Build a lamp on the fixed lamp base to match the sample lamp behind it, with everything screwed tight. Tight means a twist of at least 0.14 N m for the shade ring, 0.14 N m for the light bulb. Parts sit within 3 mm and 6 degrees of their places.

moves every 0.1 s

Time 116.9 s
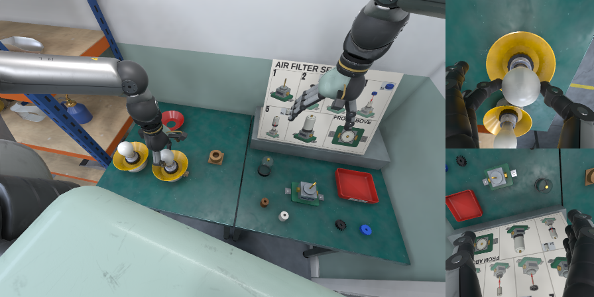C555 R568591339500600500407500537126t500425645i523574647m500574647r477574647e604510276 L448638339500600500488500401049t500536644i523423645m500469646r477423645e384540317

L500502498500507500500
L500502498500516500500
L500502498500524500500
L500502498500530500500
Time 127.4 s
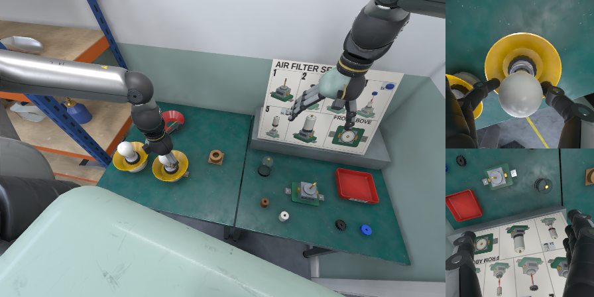C555 R568591339500600500407500537126t500425645i523574647m500574647r477574647e604510275 L448643338497600504572505431057t500538645i523399631m500464647r477402633e387539319

Lt500502500i500498498m500498500
L500498499t500505500m500495500
Lt500506500i500499499m500494500
L500496499500498499500r500494494
L500494499500496499500
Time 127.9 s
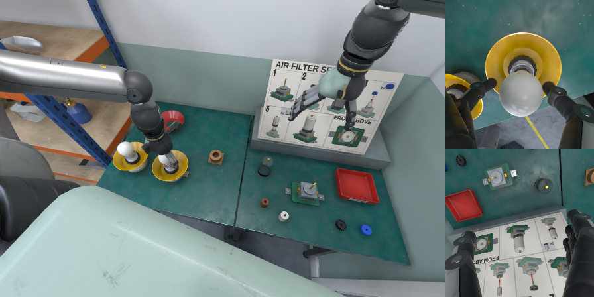C555 R568591339500600500407500537126t500425645i523574647m500574647r477574647e604510275 L448642338497600504573505432067t500543645i523398629m500458647r477402633e386539318

L500492499499493499500r500496496
L500490498498490499500r500496496
L500488498498489499500
L500488498498489499500r500496496
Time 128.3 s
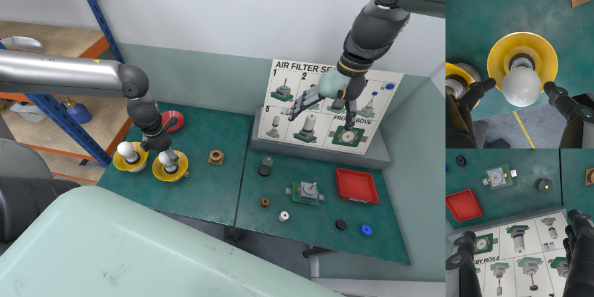C555 R568591339500600500407500537126t500425645i523574647m500574647r477574647e604510275 L448638338499600502582502442069t500544645i523398629m500458647r477402633e385539317

L501490499499492499500
L500493499499493499500
L500496498499487499500
L501498498500478500500r500496496
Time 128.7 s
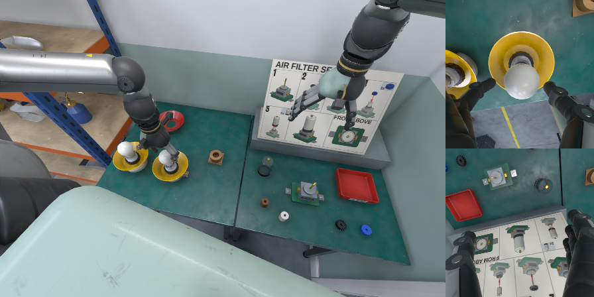C555 R568591339500600500407500537126t500425645i523574647m500574647r477574647e604510276 L448635338500600500590500456069t500544645i523398629m500458647r477402633e383539315

L501499499500468500500
L501499499500459500500
L500499498500453500500
L501499498500448500500r500496496e502498502
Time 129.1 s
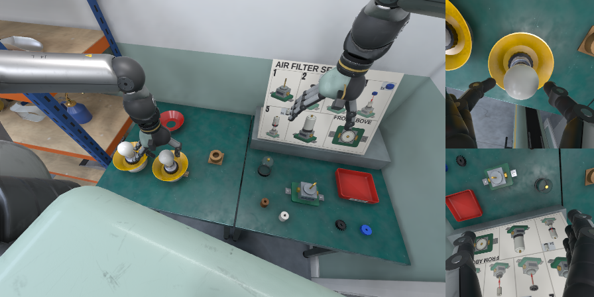C555 R568591339500600500407500537126t500425645i523574647m500574647r477574647e604510275 L448635338500600500599500514069t500544645i523398629m500458647r477402633e383540315

L500499497500447501500
L501499498500447501500
L501500498500447500500
L501499499501448500500r500496496
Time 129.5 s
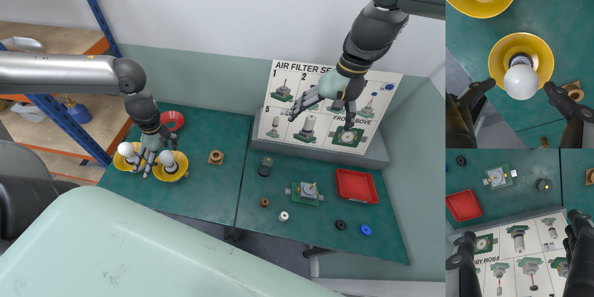C555 R568591339500600500407500537126t500425645i523574647m500574647r477574647e604511276 L448636337500600500558500581069t500544645i523398629m500458647r477402634e383541315

L501499499500447500500e502498502
L501498499500446500500
L501498499500447500500
L502499498500447500500
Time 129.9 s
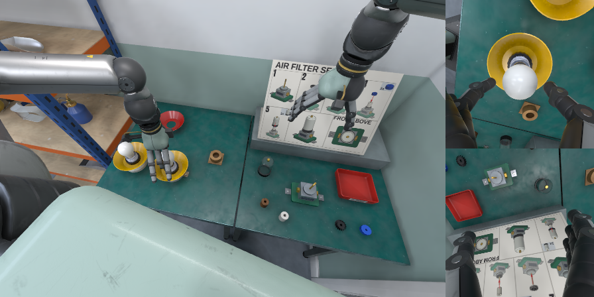C555 R568591339500600500407500537126t500425645i523574647m500574647r477574647e604511276 L448635338500600500481500598069t500544645i523398629m500458647r477403634e383541315

L502499499500447500500r500496497e503498503
L501499499500446500500
L501499499500448500500
L501499499500448500500r500496496
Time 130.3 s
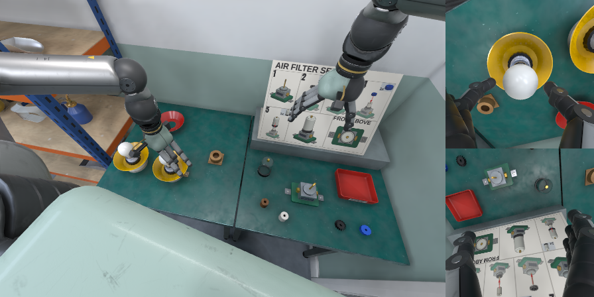C555 R568591339500600500407500537126t500425645i523574647m500574647r477574647e604511276 L449636338500600500416500554069t500544645i523398629m500458647r477401632e383541316

L501499500500447500500e502499502
L500499500500447500500r500496497
L500499499500447500500r500497498
L500499499500448500500r500497497
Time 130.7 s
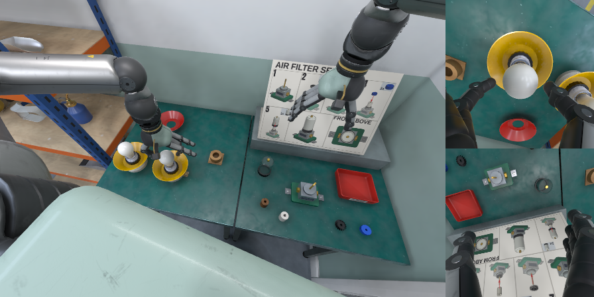C555 R568591339500600500407500537126t500425645i523574647m500574647r477574647e604511276 L449636338500600500403500475069t500544645i523398629m500458647r477398630e383541316

L500499499500447500500e502498502
L500499499500447500500t500498500m500502500
L500500499500451500500t500497500m500504500r500498498
L500500499500455500500t500492500i500503503m500512499r500500499
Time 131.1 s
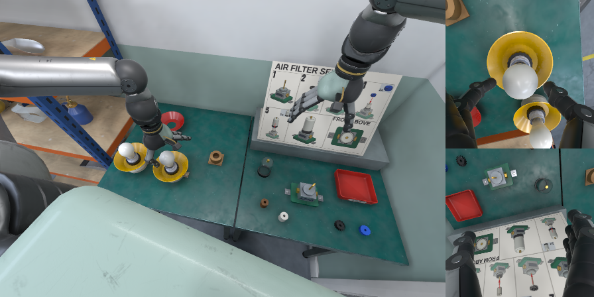C555 R568592339500600500407500537126t500425645i523574647m500574647r477574647e604511276 L449637338500600500449500414066t500543645i523398629m500459647r477400632e383543316

L500498499500464500500t500499500i500499500m500502500r500497497
L500499499500474500500m500498500
L500499499501486500500t500502500i500499499r500496496
L501499499501495501500
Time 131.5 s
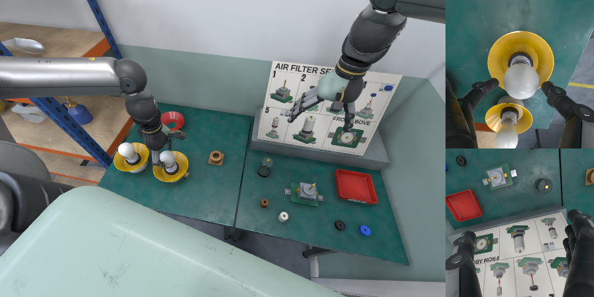C555 R568592339500600500407500537126t500425645i523574647m500574647r477574647e604511276 L448637338500600500487500401062t500541645i523398630m500461646r477401633e383544315

L501499498r500496496
Lt500498500m500502500
Lt500499500m500501500
Lt500495500i500499499m500507500r500496497
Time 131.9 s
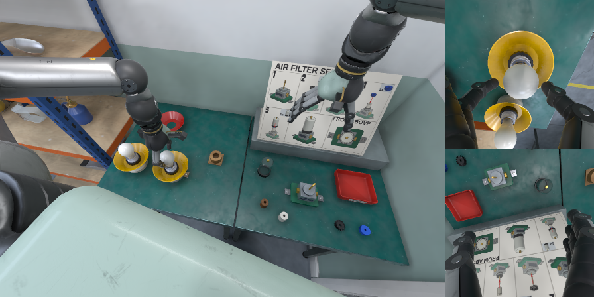C555 R568592339500600500407500537126t500425645i523574647m500574647r477574647e604511276 L448637338500600500488500401061t500541645i523399631m500462646r477402633e383544316

Lt500499500m500501500r500495496
Lm500501500
Lt500493500i500499499m500509499r500499499
Lt500499500i500498498m500501500r500499499
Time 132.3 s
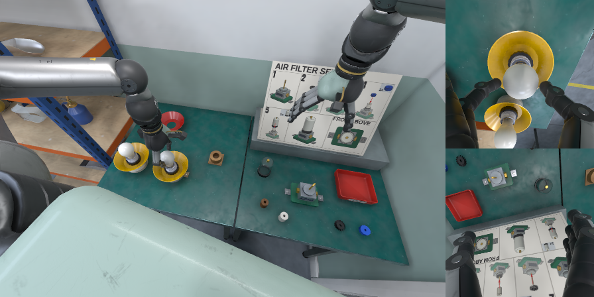C555 R568592339500600500407500537126t500425645i523574647m500574647r477574647e604511276 L448637338500600500488500401051t500537645i523400631m500468646r477399631e383544316

Lt500496500m500503500
Lt500495500m500504500
hold
Lt500499500
Lt500495499i500498498m500507499r500499499
Li500500499m500508498r500501500
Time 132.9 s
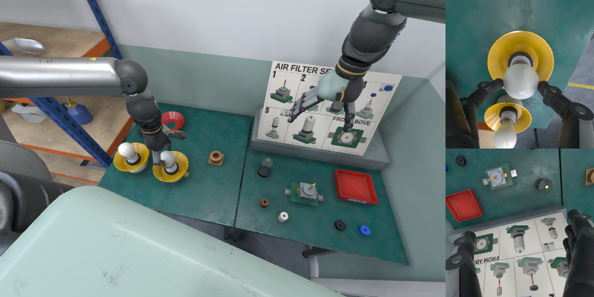C555 R568592339500600500407500537126t500425645i523574647m500574647r477574647e604511276 L448637338500600500488500401047t500534645i523400632m500470646r477399631e383544316

Lt500494499i500501501m500508498r500502501
Lt500494499r500501501
Li500500499r500499499
hold
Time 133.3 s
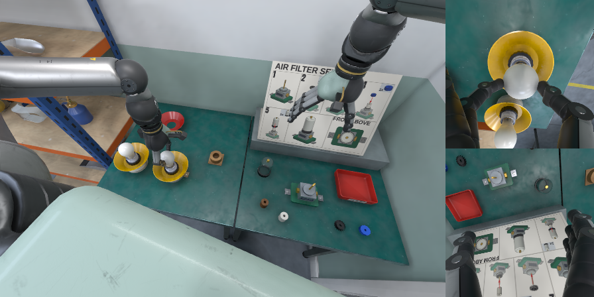C555 R568592339500600500407500537126t500425645i523574647m500574647r477574647e604511276 L448637338500600500488500401046t500534645i523402634m500470646r477403634e383544316

Li500501501m500508499r500499499
L500499499i500503503r500502501
L500500499
L500501500i500501500r500504502
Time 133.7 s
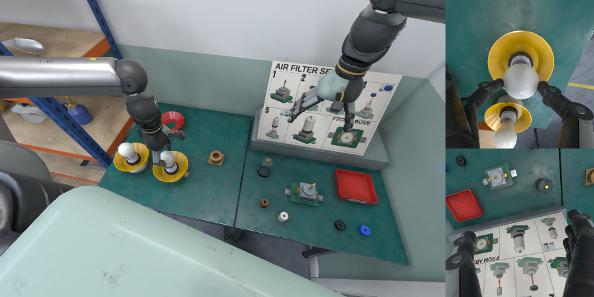C555 R568592339500600500407500537126t500425645i523574647m500574647r477574647e604511276 L448637338500600500488500401046t500534645i523405635m500471646r477405635e383544316

hold
L500502499
L500503499
hold
L500503499
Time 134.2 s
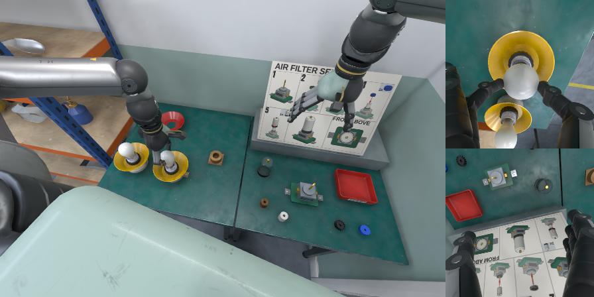C555 R568592339500600500407500537126t500425645i523574647m500574647r477574647e604511276 L448637339500600500488500401046t500534645i523408638m500471646r477407636e383544316

hold
hold
L500503499500507500500
L500503499500514500500
L500503498500521500500
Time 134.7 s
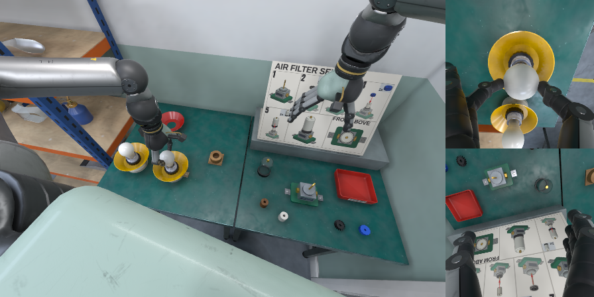C555 R568592339500600500407500537126t500425645i523574647m500574647r477574647e604511276 L448637339500600500474500403046t500534645i523408638m500471646r477407636e383544316

L500503498500527500500
L500503498500531500500
L500503498500534500500
L500503498500535500500
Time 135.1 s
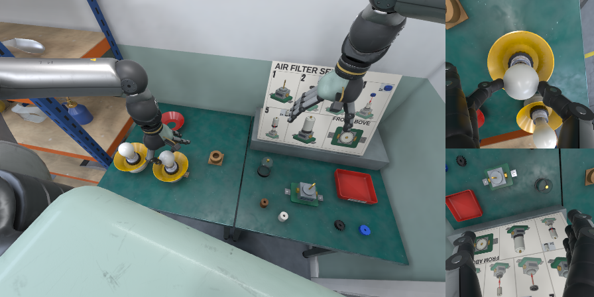C555 R568592339500600500407500537126t500425645i523574647m500574647r477574647e604511276 L449637339500600500433500426046t500534645i523408638m500471646r477407636e383544316

L500503498500534500500
L500503498500534500500
L500503498500535501500
L500503498500535501500
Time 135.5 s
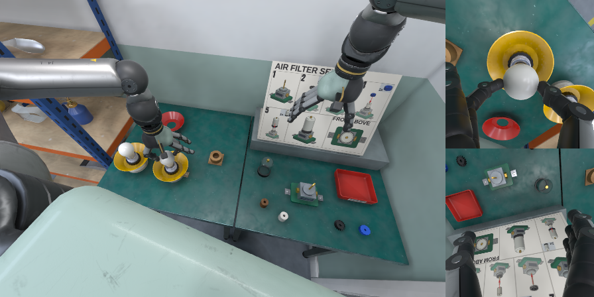C555 R568592339500600500407500537126t500425645i523574647m500574647r477574647e604511276 L449637339500600501405500469046t500534644i523408638m500470646r477407636e383545316

L500503498500534500500
L500503498499535500500
L499503498500535500500
L499502498500535500500
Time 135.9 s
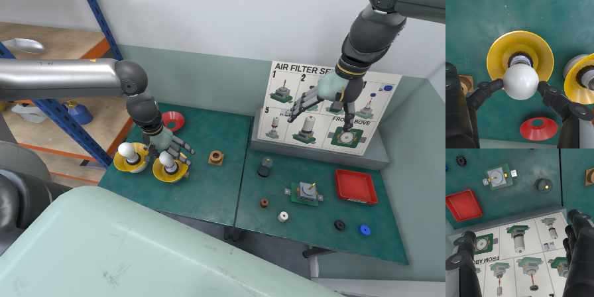C555 R568592339500600500407500537126t500425645i523574647m500574647r477574647e604511276 L449638338501600500402500521046t500534644i523408638m500470646r477407636e383545316

L499502498500534501500
L499503498500534501500
L499503498500535500500
L499502498500535500500
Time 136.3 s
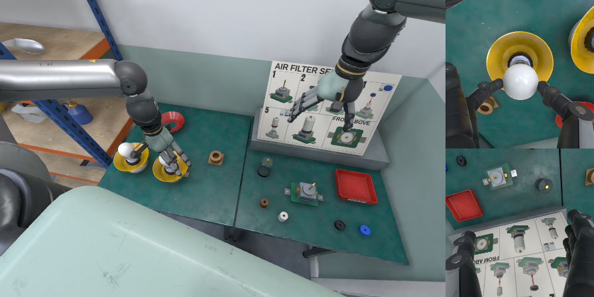C555 R568592339500600500407500537126t500425645i523574647m500574647r477574647e604511276 L449638338501600500425500566046t500533644i523408638m500470646r477407636e383546315

L499503498500534501500
L499503498500534501500
L499503498500534500500
L499503498500535500500
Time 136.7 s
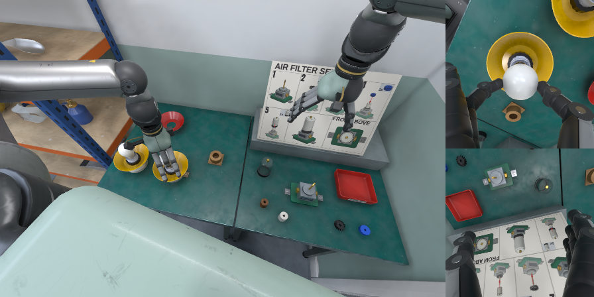C555 R568592339500600500407500537126t500425645i523574647m500574647r477574647e604511276 L449638338500600500467500595046t500533644i523408638m500470646r477407636e382546315

L499503498500535500500
L499503498500535501500
L499503498500534501500
L499503499500535500500
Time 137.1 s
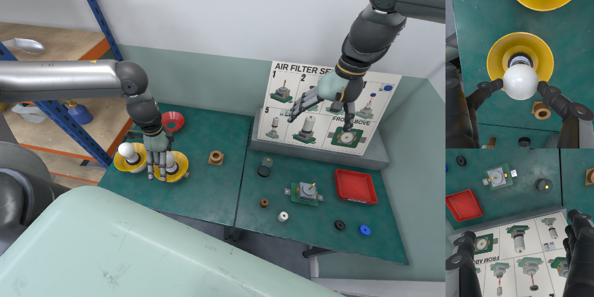C555 R568592339500600500407500537126t500425645i523574647m500574647r477574647e604511276 L448638338500600500519500598046t500533644i523408638m500470646r477407636e383546316

L499502499500535500500
L499502499500535500500
L499503499500535500500
L499503499500534500500
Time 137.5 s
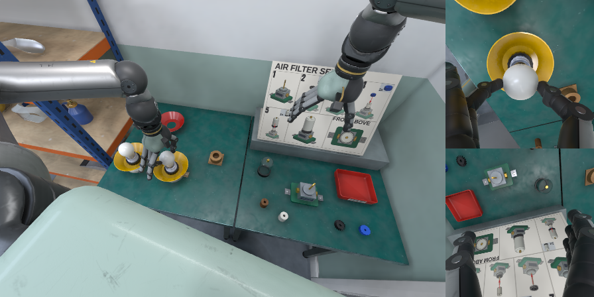C555 R568592339500600500407500537126t500425645i523574647m500574647r477574647e604511276 L448638338500600500566500575046t500533644i523408638m500470646r477407636e383547315

L499502499500534500500
L499502499500534500500
L499503499501534500500
L499502499501535500500
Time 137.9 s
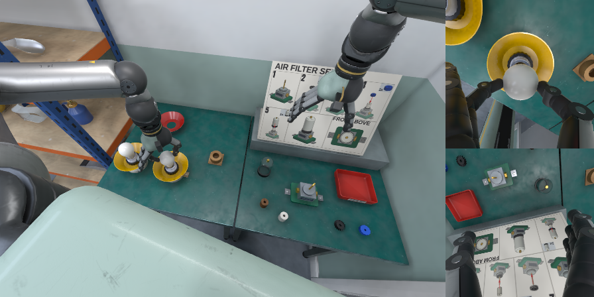C555 R568592339500600500407500537126t500425645i523574647m500574647r477574647e604511276 L448638338500600500594500534046t500533644i523408638m500470646r477407636e382547315

L499502499500535500500
L499503500500535500500
L500502500500534500500
L500502499500534501500
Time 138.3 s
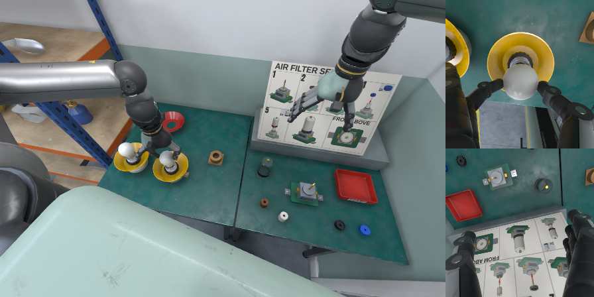C555 R568592339500600500407500537126t500425645i523574647m500574647r477574647e604511276 L448638338500600500598500482046t500534644i523408638m500470646r477407636e382547315

L500502499500535500500
L500502500500532500500
L500503500500529500500
L500503499500524500500
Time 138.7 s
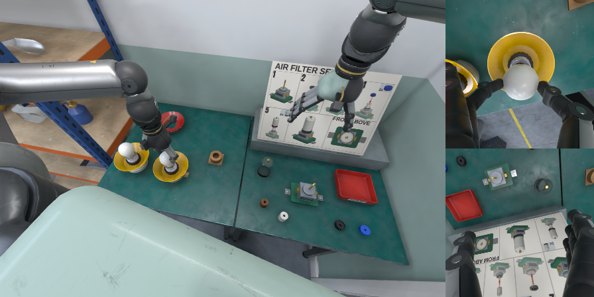C555 R568592339500600500407500537126t500425645i523574647m500574647r477574647e604511276 L448638338500600500580500440046t500534644i523408638m500470646r477407636e383548315

L500502499501517500500
L500502500501509500500
L500502500500503500500
L500502499
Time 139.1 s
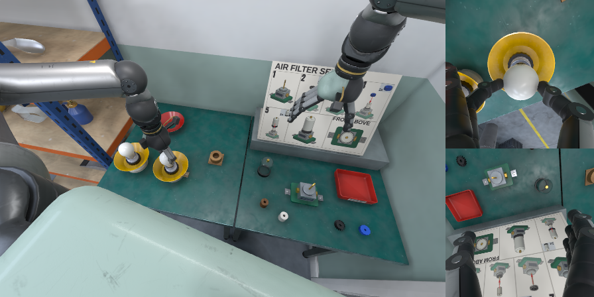C555 R568592339500600500407500537126t500425645i523574647m500574647r477574647e604511276 L448638339500600500572500431046t500534644i523408638m500470646r477407636e382548315

hold
Lt500496500i500496497m500506499
L500501499t500499500i500498499m500502500
L501500499t500501500i500499500m500499500
L501499499
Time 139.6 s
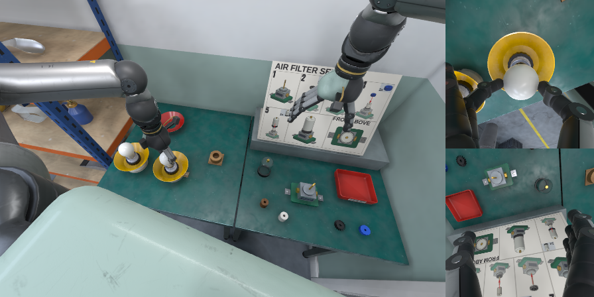C555 R568592339500600500407500537126t500425645i523574647m500574647r477574647e604511276 L448638338500600500572500431048t500535645i523407637m500469646r477407636e383548315

L501498498500499500500t500501500i500501501m500499500
L501498498500490500500t500501500m500499500
L501498499500480500500t500503500m500497500
L500499499500469500500t500507500i500496497m500492500r500497498
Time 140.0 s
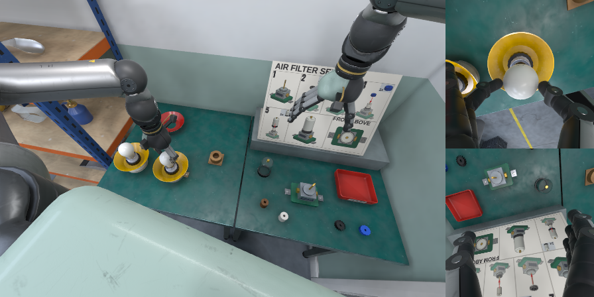C555 R568592339500600500407500537126t500425645i523574647m500574647r477574647e604511276 L448638338500600500585500448052t500537645i523408638m500467646r477407636e383548315

L500499498501460500500t500510500i500493494m500489500r500494496
L500499498501453500500t500507500r500493495
L500500498500450500500i500493494r500494496
L501500498500448500500r500496497
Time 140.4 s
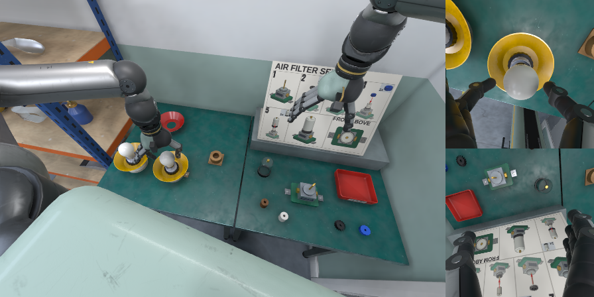C555 R568592339500600500407500537126t500425645i523574647m500574647r477574647e604511276 L448638338500600500598500517069t500544645i523400632m500458646r477399630e382549314

L501499498500449500500i500496497r500498498
L501499498500449500500
L501499498500449500500r500497497
L501499498500449500500r500496496
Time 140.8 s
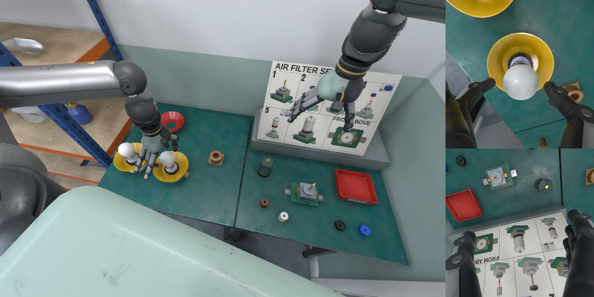C555 R568592339500600500407500537126t500425645i523574647m500574647r477574647e604511276 L448638337500600500558500582069t500544645i523397629m500457646r477401632e382550314

L501499498500449500500r500496496
L502499498500448500500r500496496
L502499499500448500500r500496496
L501499499500449500500r500496496
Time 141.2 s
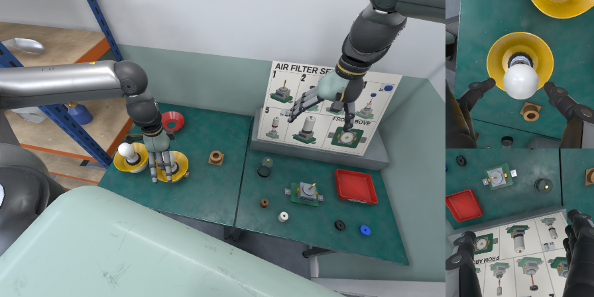C555 R568592339500600500407500537126t500425645i523574647m500574647r477574647e604511276 L449638337500600500483500598069t500544645i523397629m500457646r477401632e382551315

L501499499500449500500
L501499499500448500500
L500499499500449500500
L500499499500448500500r500496496
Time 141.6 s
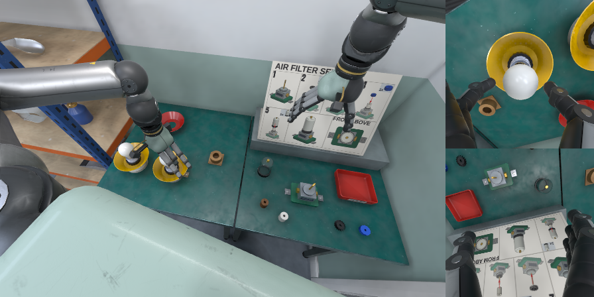C555 R568592339500600500407500537126t500425645i523574647m500574647r477574647e604511276 L449638338500600500418500557069t500544645i523397629m500457646r477401633e382551315

L501499499500448500500
L501499500500449500500
L501499500500449500500r500496496
L500500499500449500500
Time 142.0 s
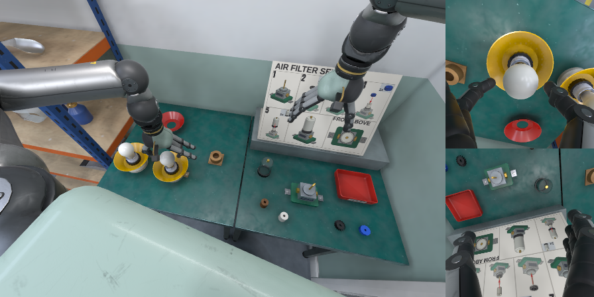C555 R568592339500600500407500537126t500425645i523574647m500574647r477574647e604511276 L449638338500600500402500482069t500544645i523397629m500457646r477402633e383552315

L500499499500448500500
L500498499500449500500r500496496
L500498499500449500500
L500499499500451500500
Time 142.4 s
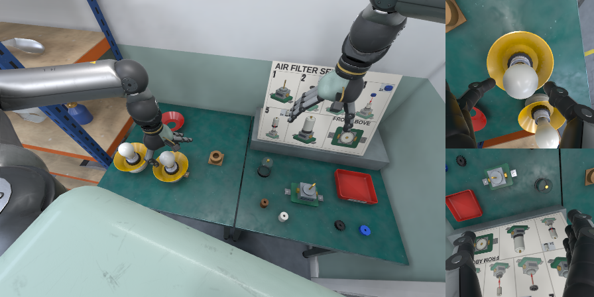C555 R568592339500600500407500537126t500425645i523574647m500574647r477574647e604511276 L449637338500600500442500418069t500544645i523397629m500457646r477402633e383552315

L500499499501456500500
L500500498501465500500r500496496
L500499498500475500500
L501499499500486500500
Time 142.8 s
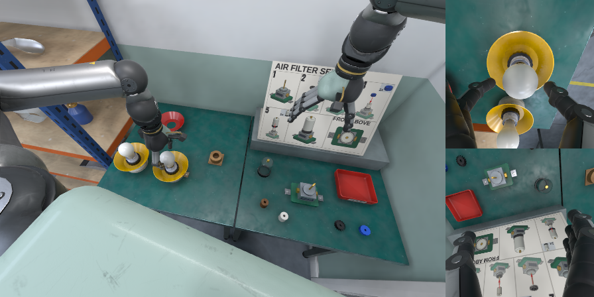C555 R568592339500600500407500537126t500425645i523574647m500574647r477574647e604511276 L448638338500600500487500401069t500544645i523397629m500457646r477402633e382552315

hold
Lr500496496
Lt500498500m500502500r500495496
Lt500497500m500504500
Lt500492500i500502502m500512500r500498498
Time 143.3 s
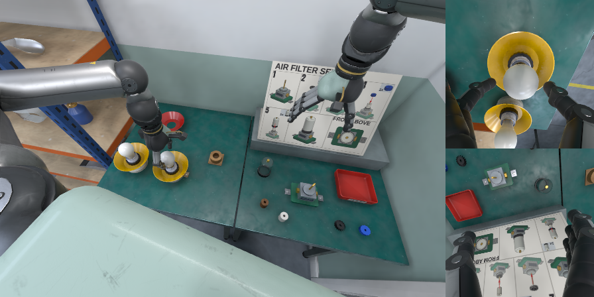C555 R568592339500600500407500537126t500425645i523574647m500574647r477574647e604511276 L449638338500600500488500401067t500543645i523397629m500459646r477400632e382552315

Lt500499500i500500499m500502500r500497497
Lt500493500i500501501m500508500r500499499
Lt500499500i500499499m500501500r500496497
Lt500496500m500505500
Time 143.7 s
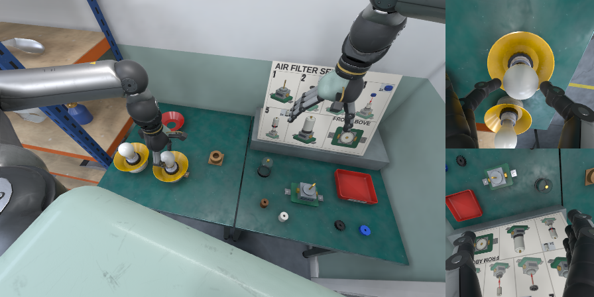C555 R568592339500600500407500537126t500425645i523574647m500574647r477574647e604511276 L449638338500600500488500401054t500538645i523400631m500466646r477401632e382552315

Lt500494500m500505500
Lt500490500i500498498
Lt500495500m500505500
Lm500506499
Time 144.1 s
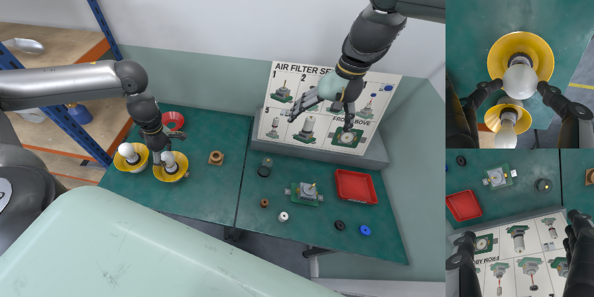C555 R568592339500600500407500537126t500425645i523574647m500574647r477574647e604511276 L449638338500600500488500401048t500534645i523400631m500468647r477398629e382552315

Lt500497499i500500499m500510498r500503503
Lt500495499i500501501m500511498r500505504
Li500501501
Lt500494499m500509498
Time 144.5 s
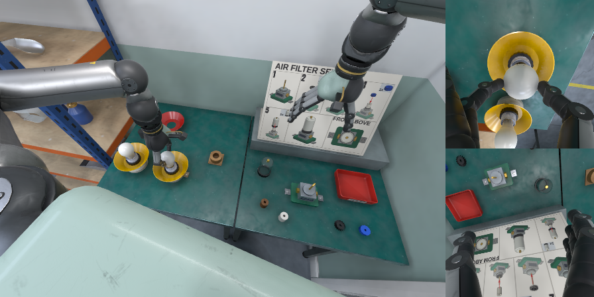C555 R568592339500600500407500537126t500425645i523574647m500574647r477574647e604511276 L449638338500600500488500401046t500534645i523402633m500470646r477403633e382552315

Lr500504503
hold
hold
L500500499
L500502499
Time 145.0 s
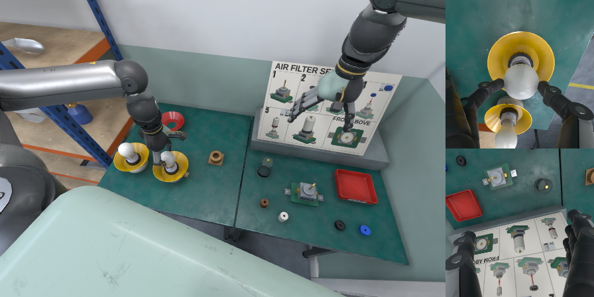C555 R568592339500600500407500537126t500425645i523574647m500574647r477574647e604511276 L449638338500600500488500401046t500534645i523402633m500471646r477406636e382552315

L500502499
L500503499500501500500
L500503499500509500500
L500503499500519500500
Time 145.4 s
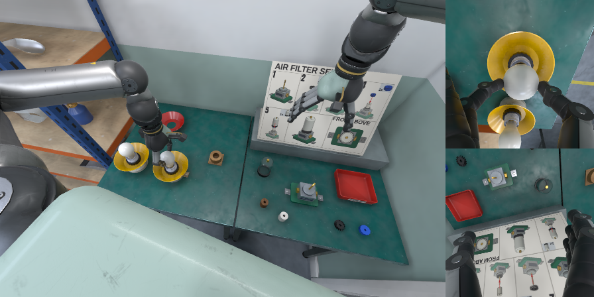C555 R568592339500600500407500537126t500425645i523574647m500574647r477574647e604511276 L449638339500600500478500402046t500534645i523402633m500470646r477406636e382552315

L501503499500529500500
L501502498500538500500
L500502498500544500500
L500503498500547500500
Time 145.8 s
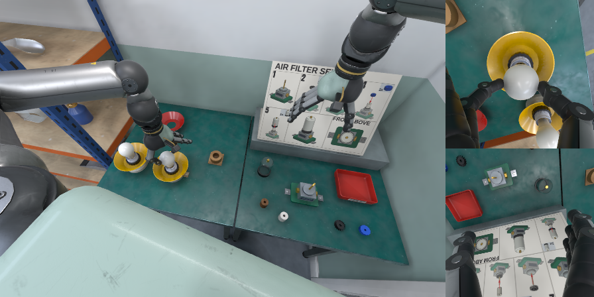C555 R568592339500600500407500537126t500425645i523574647m500574647r477574647e604511276 L449638339500600500428500430046t500534645i523402633m500470646r477406636e382553315

L500503498500548500500
L500502498500549500500
L500503498500549500500
L500503498500549500500
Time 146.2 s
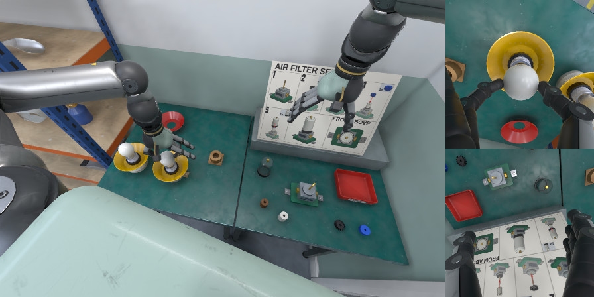C555 R568592339500600500407500537126t500425645i523574647m500574647r477574647e604511276 L449638338500600500400500496046t500534645i523402633m500470646r477406636e382553315

L500502498500549500500
L500502498500549500500
L499503498500549500500
L499503498501548500500
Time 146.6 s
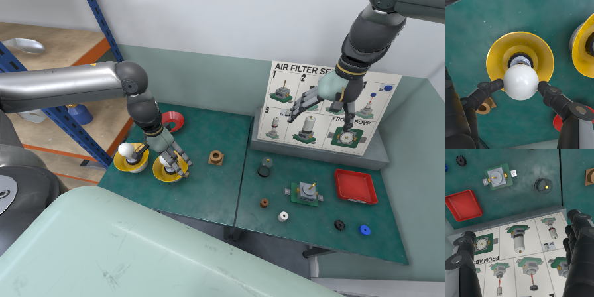C555 R568592339500600500407500537126t500425645i523574647m500574647r477574647e604511276 L449638338500600500423500564046t500534645i523402633m500470646r477406636e382554315

L499503498501548500500
L499503498500549501500
L499502499500549501500
L499502499500549500500
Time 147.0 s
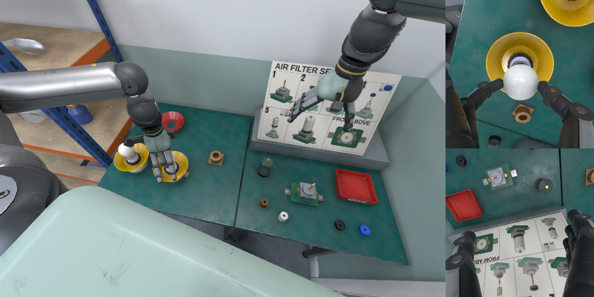C555 R568592339500600500407500537126t500425645i523574647m500574647r477574647e604511276 L449638338500600500487500599046t500534645i523402633m500470646r477406636e382553315

L499503499500548500500
L499503499500548501500
L499502499500548501500
L499502499500549500500
